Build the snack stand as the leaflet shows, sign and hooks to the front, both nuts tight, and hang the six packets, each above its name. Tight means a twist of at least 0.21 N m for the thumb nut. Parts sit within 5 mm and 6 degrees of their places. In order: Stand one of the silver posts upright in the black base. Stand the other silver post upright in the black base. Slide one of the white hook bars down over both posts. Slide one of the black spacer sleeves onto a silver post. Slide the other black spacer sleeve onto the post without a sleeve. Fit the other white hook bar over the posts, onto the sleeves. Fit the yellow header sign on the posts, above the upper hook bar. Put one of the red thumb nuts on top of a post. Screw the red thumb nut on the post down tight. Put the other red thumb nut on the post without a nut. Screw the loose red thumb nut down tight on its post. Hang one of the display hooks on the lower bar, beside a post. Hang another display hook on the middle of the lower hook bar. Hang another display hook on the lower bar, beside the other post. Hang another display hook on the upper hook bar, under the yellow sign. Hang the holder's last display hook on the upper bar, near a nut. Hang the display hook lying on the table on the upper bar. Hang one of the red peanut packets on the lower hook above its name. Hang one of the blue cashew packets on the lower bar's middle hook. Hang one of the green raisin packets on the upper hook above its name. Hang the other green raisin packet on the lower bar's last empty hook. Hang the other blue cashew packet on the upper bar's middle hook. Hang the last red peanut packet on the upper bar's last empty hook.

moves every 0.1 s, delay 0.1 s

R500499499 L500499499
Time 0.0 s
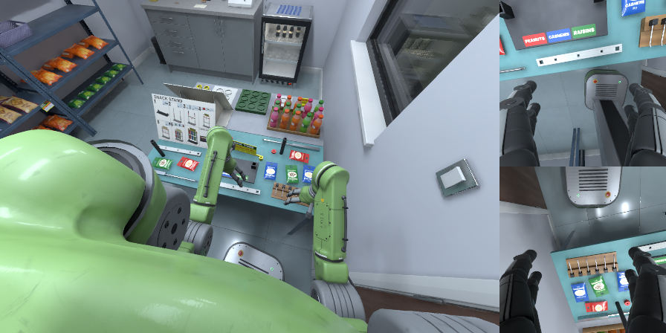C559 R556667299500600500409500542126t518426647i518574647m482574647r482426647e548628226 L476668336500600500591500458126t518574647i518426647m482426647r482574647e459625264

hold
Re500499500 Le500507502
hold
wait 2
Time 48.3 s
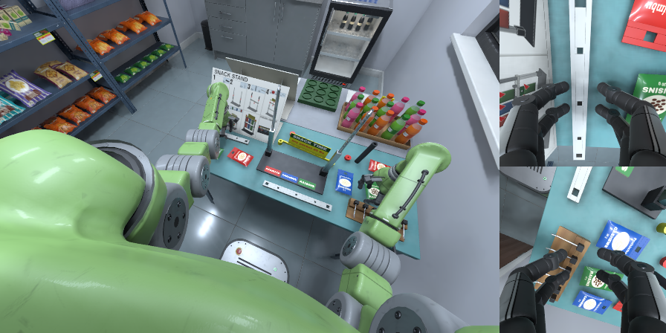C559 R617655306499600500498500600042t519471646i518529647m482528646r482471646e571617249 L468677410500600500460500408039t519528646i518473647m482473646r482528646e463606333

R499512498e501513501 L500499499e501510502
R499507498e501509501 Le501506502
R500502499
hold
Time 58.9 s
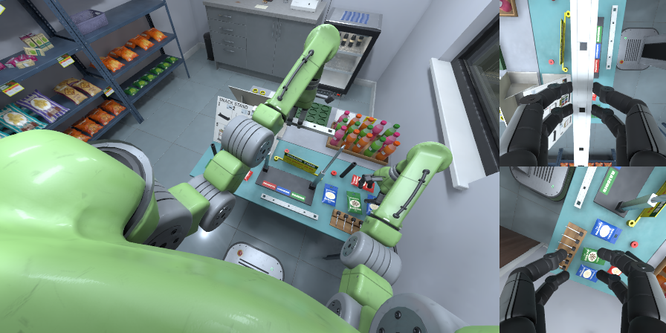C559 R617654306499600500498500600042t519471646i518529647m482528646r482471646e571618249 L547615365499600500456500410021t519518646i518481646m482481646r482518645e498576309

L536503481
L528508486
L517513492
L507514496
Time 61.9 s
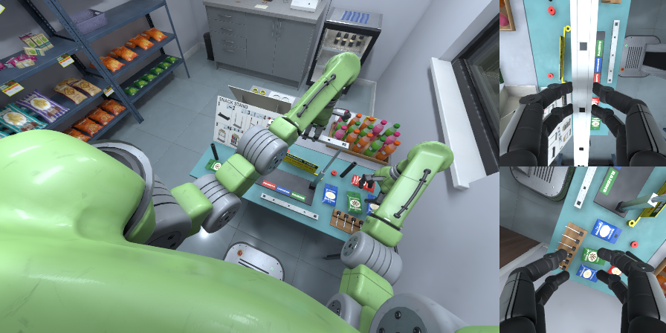C559 R617653306499600500498500600042t519471646i518529647m482528646r482471646e571617249 L562627359500600500456500410021t519518646i518481646m482481646r482518645e507582307

L499504499
L499504499
L498504499
L498505500
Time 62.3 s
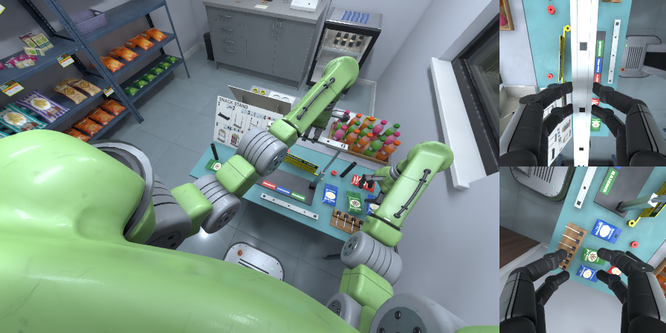C559 R617653306499600500498500600042t519471646i518529647m482528646r482471646e571617249 L562629359500600500457500410021t519518646i518481646m482481646r482518645e507584307

L498504500
L498503499
L498503499
L499503499
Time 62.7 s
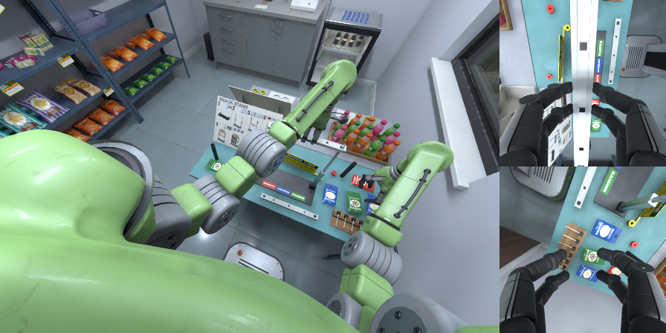C559 R617653306499600500498500600042t519471646i518529647m482528646r482471646e571617249 L562631359500600500456500410021t519518646i518481646m482481646r482518645e507585307

L498502498
L498502498
hold
Lt499467481i501547468m501546469r501456472
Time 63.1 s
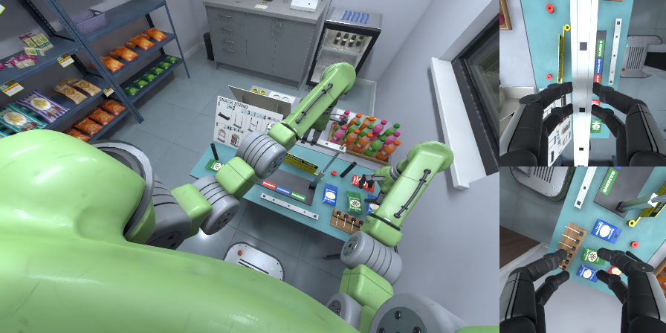C559 R617653306499600500498500600042t519471646i518529647m482528646r482471646e571617249 L562633359500600500456500410021t519518646i518481646m482481646r482518645e507587307

hold
hold
L498503499
L498508498
L498514498
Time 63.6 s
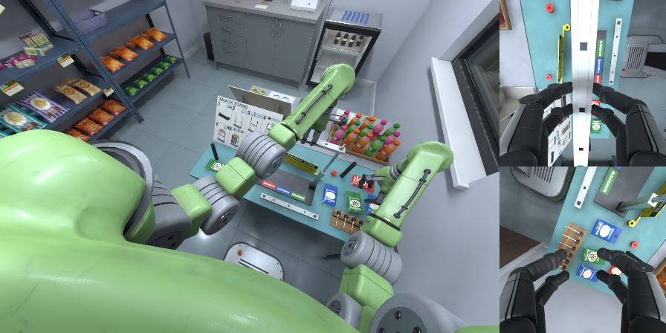C559 R617653306499600500498500600042t519471646i518529647m482528646r482471646e571617249 L562634359500600500456500410020t518518646i518481646m482481646r482518645e507587307

L498517499
L498519500
L498519499
L498518499
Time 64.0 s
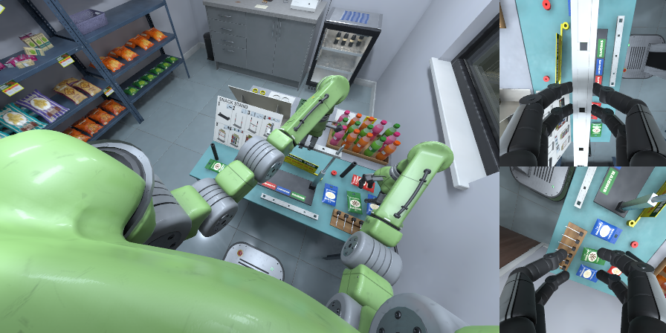C559 R617653306499600500498500600042t519471646i518529647m482528646r482471646e571617249 L562642359500600500456500410020t518518646i518481646m482481646r482518645e506591307

L498518498
L499518499
L499519499
L498518500
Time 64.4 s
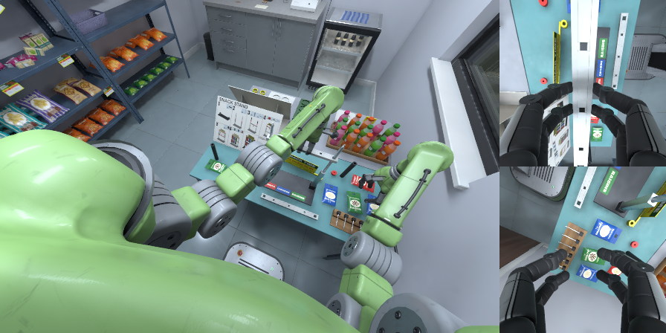C559 R617653306499600500498500600042t519471646i518529647m482528646r482471646e571617249 L562650359500600500456500410020t518518646i518481646m482481646r482518645e506596306

L497517499
L497517499
L498518499
L498518499
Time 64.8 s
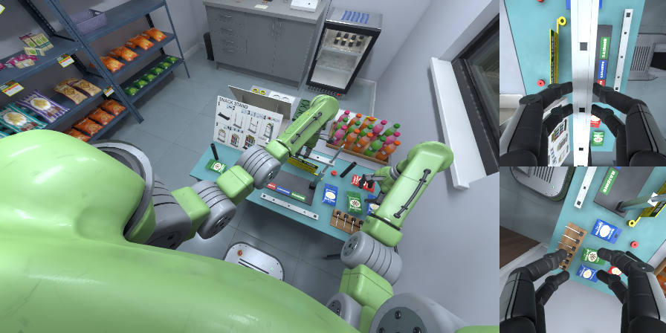C559 R617653306499600500498500600042t519471646i518529647m482528646r482471646e571617249 L561658359500600500456500410020t518518646i518481646m482481646r482518645e505600306

L498518498
L499518498
L499517499
L499514499
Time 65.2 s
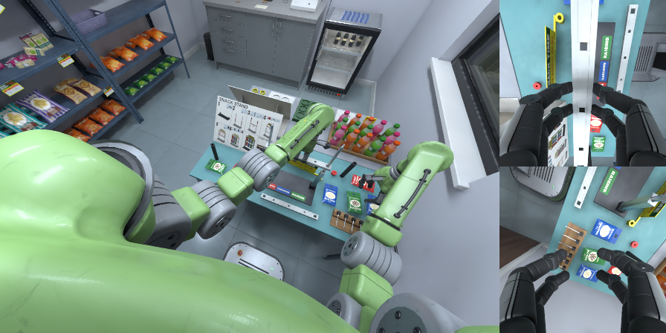C559 R617653306499600500498500600042t519471646i518529647m482528646r482471646e571617249 L561667358500600500456500410020t518518646i518481646m482481646r482518645e505603306

L499513498
L499509498
L499506499
L499502500
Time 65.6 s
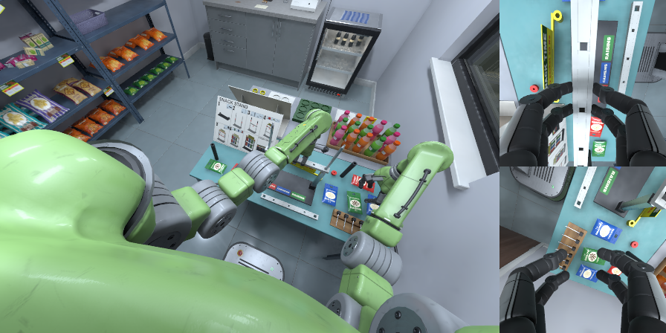C559 R617653306499600500498500600042t519471646i518529647m482528646r482471646e571617249 L562672358500600500456500410020t518518646i518481646m482481646r482518645e505605305

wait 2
L498499499
L498500499
L498502499
L499503499
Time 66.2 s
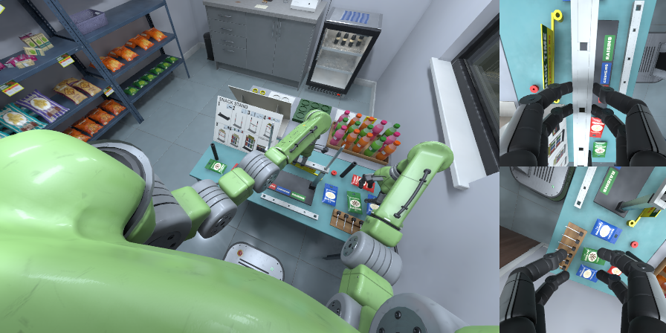C559 R617653306499600500498500600042t519471646i518529647m482528646r482471646e571617249 L562673358500600500456500410020t518518646i518481646m482481646r482518645e505606306

L499503499
L498503499
L498504499
L498504499
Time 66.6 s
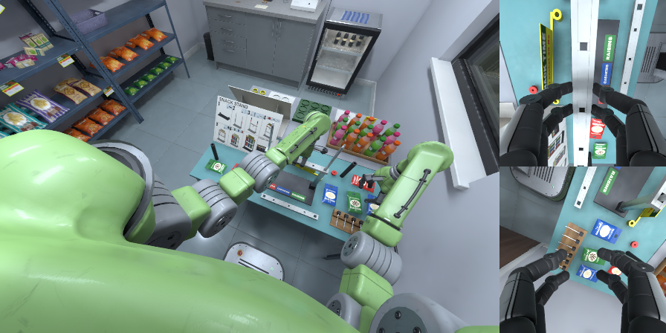C559 R617653306499600500498500600042t519471646i518529647m482528646r482471646e571617249 L562674358500600500456500410020t518518646i518481646m482481646r482518645e505606306

L498503499
L498502500
L498503500
L498504499
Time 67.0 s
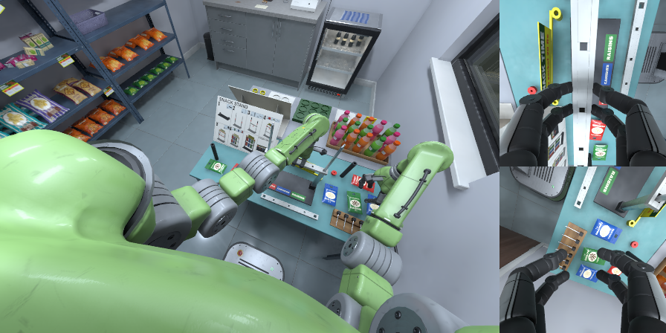C559 R617653306499600500498500600042t519471646i518529647m482528646r482471646e571617249 L562676359500600500456500410020t518518646i518481646m482481646r482518645e505607306

L498499499
hold
hold
hold
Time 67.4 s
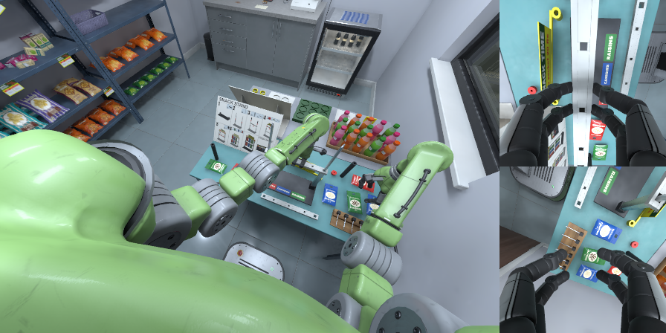C559 R617653306499600500498500600042t519471646i518529647m482528646r482471646e571617250 L562676359500600500456500410020t518518646i518481646m482481646r482518645e505607306

hold
hold
Lt501470486i500544474m500544472r500458475
Lt501481493i500532485m500532485r500469486
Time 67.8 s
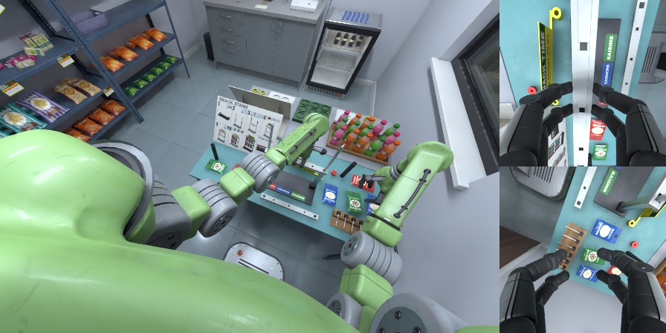C559 R617653306499600500498500600042t519471646i518529647m482528646r482471646e571617249 L562676359500600500456500410020t518518646i518481646m482481646r482518645e505607306

Lt500506504i500504502m500503502r500500503
Lt500537506i500464506m500464506r500533506
Lt500546503i500451502m500451502r500546503
Lt500539498i500451498m500454499r500542499
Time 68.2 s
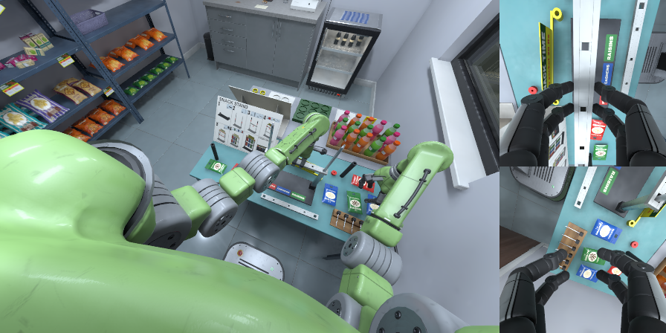C559 R617653306499600500498500600042t519471646i518529647m482528646r482471646e571617249 L562676359500600500456500410037t518529651i518476650m482476650r482525650e505606306

Lt500523495i500471494m500472494r500529494
Lt500512496m500487496
Lt500508497r500508497
Lt500501499i500500499m500499499r500502499
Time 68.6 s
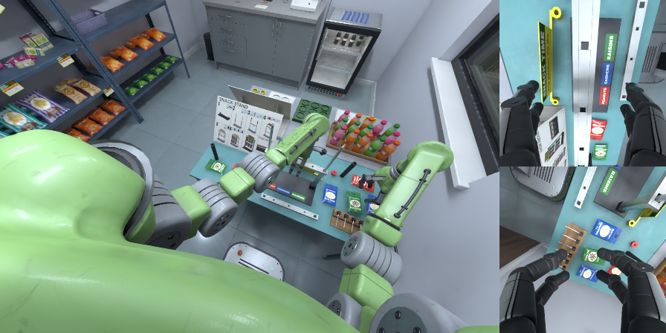C559 R617653306499600500498500600042t519471646i518529647m482528646r482471646e571617249 L562676359500600500456500410126t519572648i518427648m482429648r482570648e505607306

L498492498t500487500i500506500m500506500r500494500
L497483496t500487500i500512500m500511500r500488500
L494477491500498500500t500489499i500511499m500511499r500489499
L489476485500495500500t500494499i500510499m500510499r500490499
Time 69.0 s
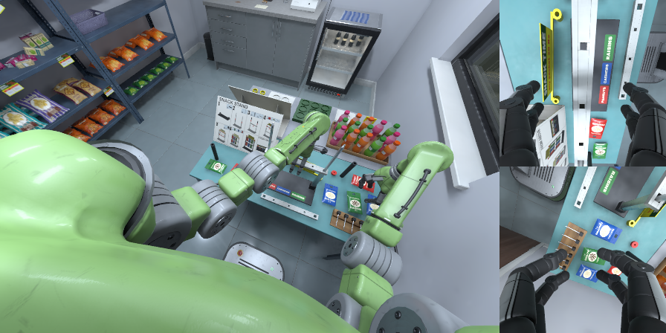C559 R617654306499600500498500600042t519471646i518529647m482528646r482471646e571617249 L561673358500600500456500410114t519563647i518433647m482433647r482566647e505606305

L482481478500493500500t500495500i500511500m500511500r500489500
L476489471499491500500t500496500i500512500m500512500r500488500
L473495465499490500500t500495500i500512500m500512500r500487500
L472496463499489500500t500494500i500512500m500512500r500488500
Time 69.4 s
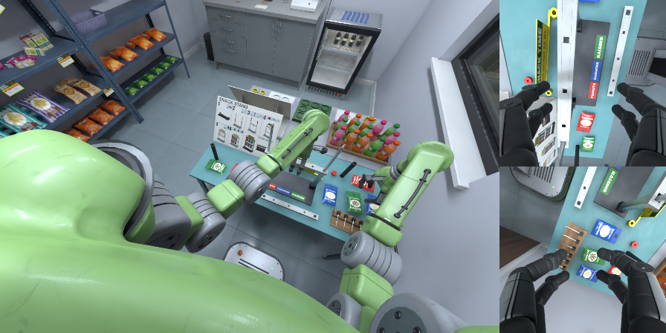C559 R617653306499600500498500600042t519471646i518529647m482528646r482471646e571617249 L555665350501600501465501406093t519556647i518447647m482447647r482552647e497609298

L471496465499489500500t500492500i500512500m500512500r500488500
L471496469499488500500t500492500i500512500m500512500r500488500
L469497481499487499500t500491500i500512500m500511500r500489500
L465499494499485497500t500491500i500505500m500505500r500495500e475507486
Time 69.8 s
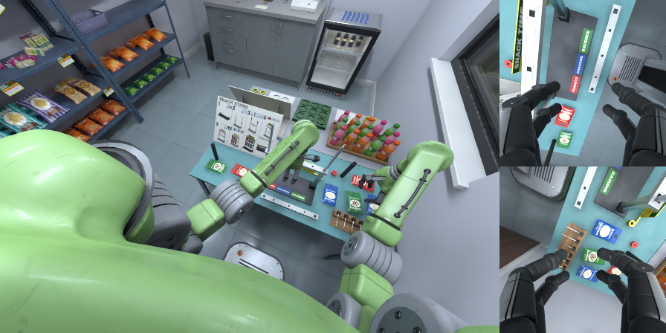C559 R617653306499600500498500600042t519471646i518529647m482528646r482471646e571617250 L543663336502600501481502402070t519547647i518462647m482462647r482538647e485613285

L462501505499484496500t500491500i500504500m500504500r500496500e476509490
L460503511499484496500t500489500i500502500
L460502513500484495500t500494499i500512498m500512498r500489498
L461501512500484495500t500499500i500501500m500501500r500499500
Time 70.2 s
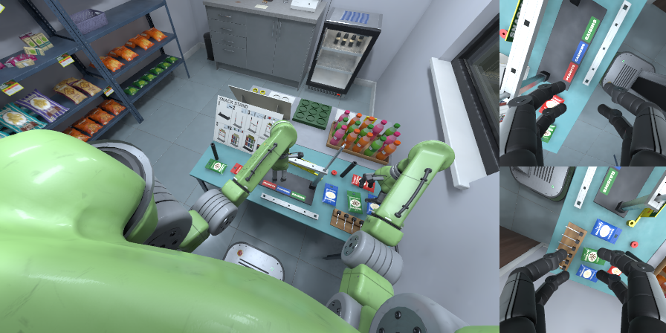C559 R617653306499600500498500600042t519471646i518529647m482528646r482471646e571617250 L529663337508600501503501400051t518536647i518468647m482468647r482531647e474616280

L461500512500484495500t500498500
L461500514501484496500m500496501
L462501517502484496500i500498500
L463503519502484495500
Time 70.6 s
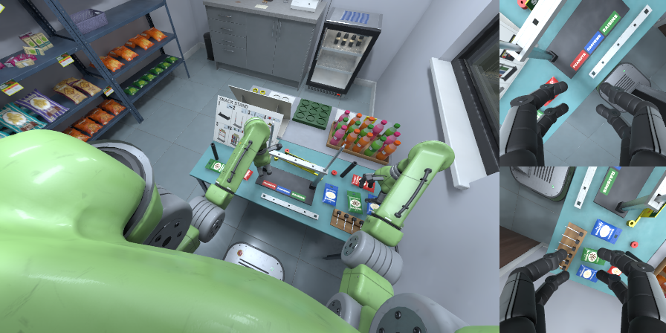C559 R617653306499600500498500600042t519471646i518529647m482528646r482471646e571617250 L513663344515599504526500404045t518532647i518470647m482470647r482529646e466617276

L463505520503484495500
L463506520504484495500
L464505521504484496500
L465504522504484496500
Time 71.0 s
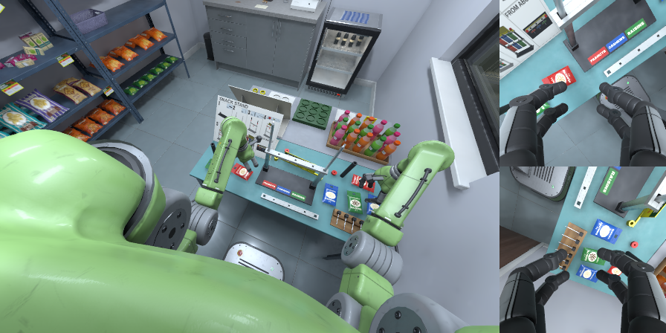C559 R617653306499600500498500600042t519471646i518529647m482528646r482471646e571617250 L498665353521597512548500412045t518531647i518470646m482470647r482530647e462619273

L465504523505484495500
L464505522505484495500
L464505523505485496500
L466505525504485496500
